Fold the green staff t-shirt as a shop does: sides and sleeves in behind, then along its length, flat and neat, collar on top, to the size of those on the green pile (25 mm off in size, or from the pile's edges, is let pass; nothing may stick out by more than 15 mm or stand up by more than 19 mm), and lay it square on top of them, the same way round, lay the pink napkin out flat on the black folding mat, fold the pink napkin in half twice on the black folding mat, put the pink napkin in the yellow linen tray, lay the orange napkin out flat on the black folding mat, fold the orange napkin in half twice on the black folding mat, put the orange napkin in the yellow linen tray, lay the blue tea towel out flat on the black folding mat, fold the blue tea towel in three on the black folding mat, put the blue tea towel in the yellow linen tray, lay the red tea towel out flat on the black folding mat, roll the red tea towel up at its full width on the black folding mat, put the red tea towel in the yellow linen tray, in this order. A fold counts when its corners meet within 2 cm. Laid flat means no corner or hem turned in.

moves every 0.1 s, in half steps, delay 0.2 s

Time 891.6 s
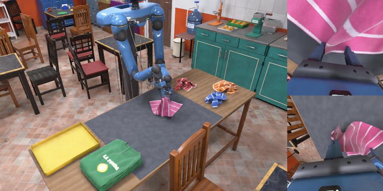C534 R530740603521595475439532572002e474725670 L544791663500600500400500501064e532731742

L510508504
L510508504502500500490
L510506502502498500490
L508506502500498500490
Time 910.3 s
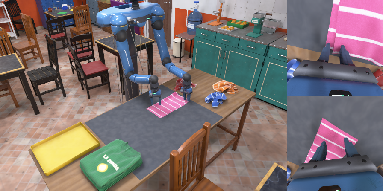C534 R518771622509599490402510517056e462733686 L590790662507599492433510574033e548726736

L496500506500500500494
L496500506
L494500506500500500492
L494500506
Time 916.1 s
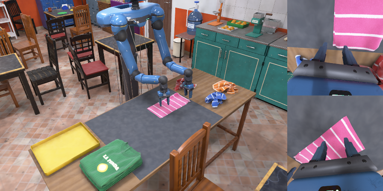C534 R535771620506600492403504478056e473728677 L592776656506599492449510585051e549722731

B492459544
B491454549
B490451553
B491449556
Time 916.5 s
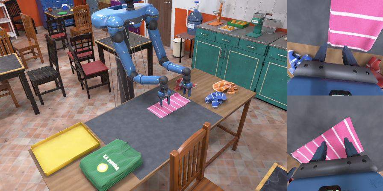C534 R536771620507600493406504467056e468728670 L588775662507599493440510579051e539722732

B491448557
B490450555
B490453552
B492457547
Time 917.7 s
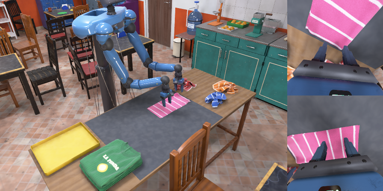C534 R541771622509600496424504436056e460728645 L574775679510599496416510553051e503722727

hold
L498498498500502500500
R500500500 L496498498500514500500
R502500502500500502504 L494500498502526500500
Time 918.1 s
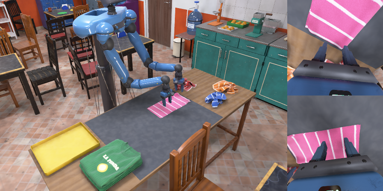C534 R541771622509600496424504436056e460728645 L575776680509599496416510553051e503722727

R506500504 L490498496502532500500
R506502504500500502500 L486496494502534500503
R506502504500502502500 L480496492502532500500
R508502504 L474498490502532500500
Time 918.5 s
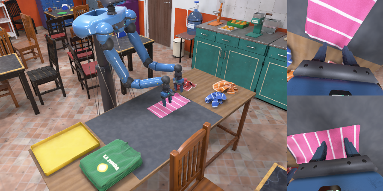C534 R542771623508600496423504436056e461728645 L573775679509600495426510566051e503722727

R512502504500500502500 L472498488502532500500
R514504506 L472498486502532500500
R516504506 L472498486502534500500
R514504506500502502500 L470500484502534500507
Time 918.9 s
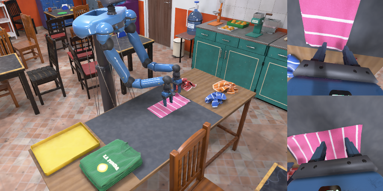C534 R544772623507600496423502436060e463726645 L568775677507600495445508583054e500724727

R514504506 L468500481502532500500
R514504508 L470498484502532500500
R514504508502500502500 L470498484502532500500
R514504506 L470498484502532500500
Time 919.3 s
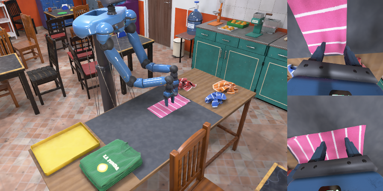C534 R547773625505600496422501437060e466725645 L562775673506600495467507594061e497725727

R512504506500500502500 L472498484502532500500
R510504506 L476498484502532500500
R512504506 L476498486502532500500
R512504506502502502500 L476500486502534500500
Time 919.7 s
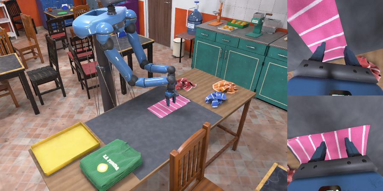C534 R550774626504600496422501437060e470723645 L555774670505600495492506600061e494726726

R510504508 L476502484502534500500
R512504510 L476504482502534500500
R514504508502500500500 L474506482502532502500
R514506506 L474506480502532502500
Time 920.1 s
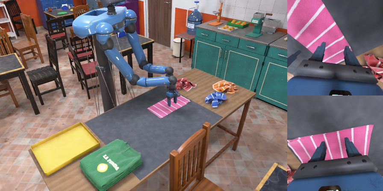C534 R553775628502600497422500438060e473721645 L550774666504600495518504598061e492726725

R514508508 L476508482502534500500
R514508508502500502500 L476510484502534500500
R512508506 L476512486502532500500
R510508506 L480510486502532500500
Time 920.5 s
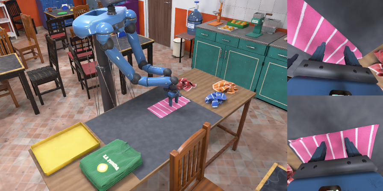C534 R556777630502600498422500438060e476719645 L545776662503600496542502591061e490726724

R508510506502502500500 L484510486502534500500
R508510506502502502505 L486512488502534500505
R506510504 L490514494502534500500
R504512502 L494514496502530500500
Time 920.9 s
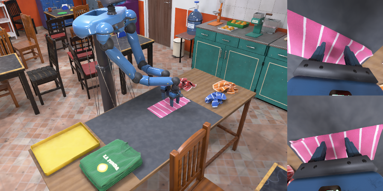C534 R558779631501600499421500438060e479716645 L540778659502600497564501577061e489726722

R500516502 L496516498502518500497
R500518502502500500497 L498520500
R500520500 L498520500
R500516500 L498516500
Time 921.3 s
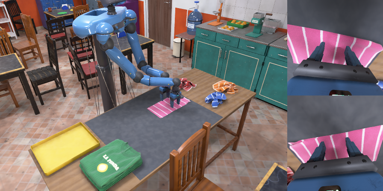C534 R559782631500600500421500438065e481715645 L539782658501600499579500562066e489726722

R500510500 L500508502
L500502502
hold
hold
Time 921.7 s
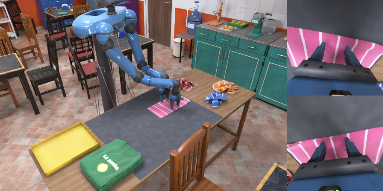C534 R559786632500600501421500438062e481714644 L539786658501600499579500562063e489726722

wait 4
R500498502 L500498502
hold
R500500502
hold
hold
R500506500 L500506500
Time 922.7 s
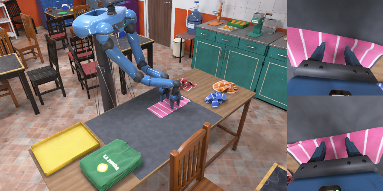C534 R559786632500600501421500438062e481714645 L539785658501600499579500562063e489726722

R498512500 L500514502
R498520500 L500520502
R498524500 L500524500
R500520502 L500522500
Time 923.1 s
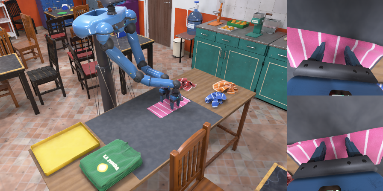C534 R559787632500600501421500438062e482714645 L539787658501600499579500562063e489726722

R500514502 L500516500
hold
R498512502500500500490 L500510500500500500490
R500512500500500500490 L500510500500500500490
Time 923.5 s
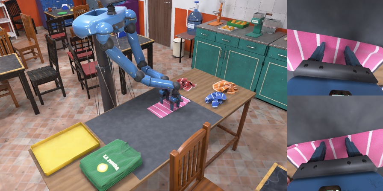C534 R559791632500600500421500438063e483713644 L539791658501600499579500562063e489726722

R498512502502500500490 L500510500500500500490
hold
hold
hold
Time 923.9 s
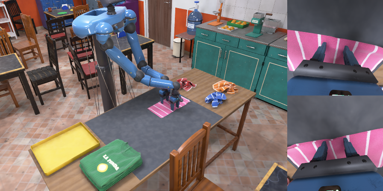C534 R559791632501600500421500438053e483713645 L539791658502600498579500562053e489726722

R498512502502500502491 L500510502500500500491
hold
R498510502
hold
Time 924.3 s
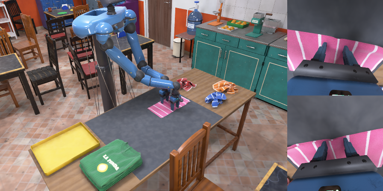C534 R559791632500600500421500438052e483713645 L539791658502600498579500562053e489726722

R498510500500500500493 L500508502500500500492
hold
R498510502502500500490 L500510500500500500492
R498510502502500500490
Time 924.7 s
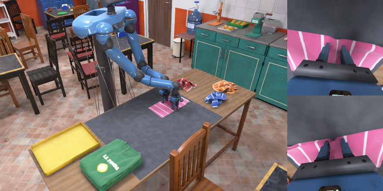C534 R559791632500600500421500438038e483713645 L539791658502600498579500562037e489726722

R498510500500500502503
hold
R500510500502500500494 L500510502502500502490
L500508502502500502490
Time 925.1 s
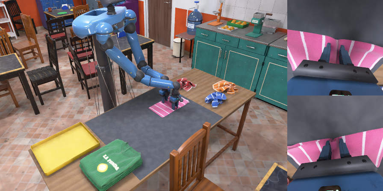C534 R559791632500600500421500438028e483713645 L539791658502600498579500562030e489726722

L500508502500500500503
hold
R498510500500500500490 L498508502500500500493
R498510500500500500490
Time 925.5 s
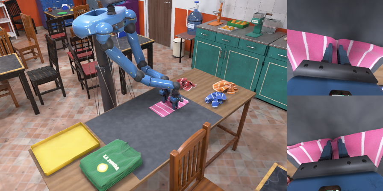C534 R559791632500600500421501438022e483713645 L539791658502600498579500561021e489726721

R498510502500500502492 L500508502500500500490
R498510502500500502492
L500508502502500502493
R498508500 L500508502502500502493
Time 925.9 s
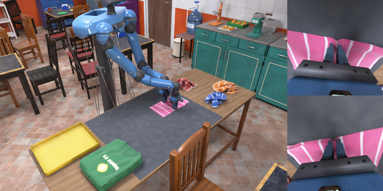C534 R559791632500600500421500438014e483713645 L539791658502600498579500561015e489726722

L500508502500500500503
hold
L498508502500500500495
hold
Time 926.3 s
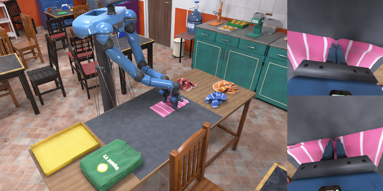C534 R559791632500600500421500438014e483713645 L539791658502600498579500561006e489726722

L500508502
hold
hold
hold
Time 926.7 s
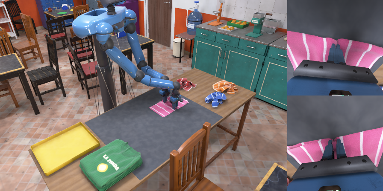C534 R559791632500600500421500438014e483713645 L539791658502600498579500561002e489726722

L498506502
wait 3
R498498502 L498496500
R496486502 L500484500
R498472500 L500470500
R500462500 L500460500
R500464502 L498464502
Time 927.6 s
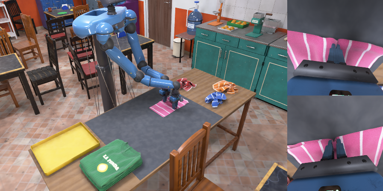C534 R559789632500600500421500438014e482714645 L539789658501600498579500561002e489726722

R500474502 L498474502
R500488500 L500486500
hold
hold
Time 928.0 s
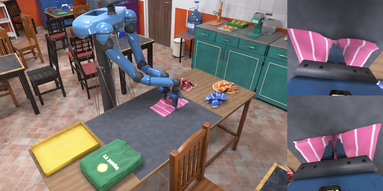C534 R559782633500600500421500438014e481715645 L539782658502600498579500561002e488726722

hold
hold
hold
hold
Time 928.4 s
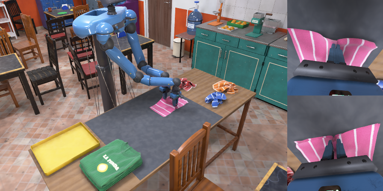C534 R559782632500600500421500438014e481715645 L539781658501600498579500561002e489726722

hold
R500500500500500500508
hold
R500500500500500500514
R500502502500500500512
R500504502
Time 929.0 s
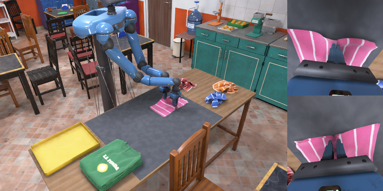C534 R559782632500600500421500438014e481715645 L539781658501600498579500561002e489726722

R498506504
R498508506
R496512508
R494514510
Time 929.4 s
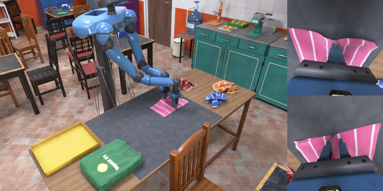C534 R559783633500600500421500438026e481715645 L539781658501600498579500561002e489726722

R494512510
R496508506
R498504504
hold
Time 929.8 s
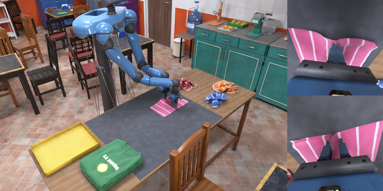C534 R558786635500600500421500438026e480716646 L539781658501600498579500561002e489726722

hold
R500498500500500500493
hold
hold
R500500500
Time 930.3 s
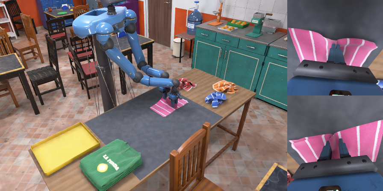C534 R558786635500600500421500438026e480716646 L539781658501600498579500561002e489726722

R500500500500500500494
hold
R498500500500500500493
R498500500500500500493
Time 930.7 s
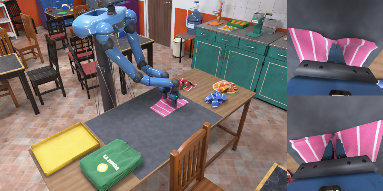C534 R558786635500600500421500438013e480716646 L539781658501600498579500561002e489726722

hold
hold
hold
hold
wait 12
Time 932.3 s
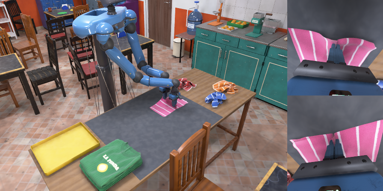C534 R558786635500600500421500438006e480716646 L539781658501600498579500561002e489726722

hold
hold
hold
hold
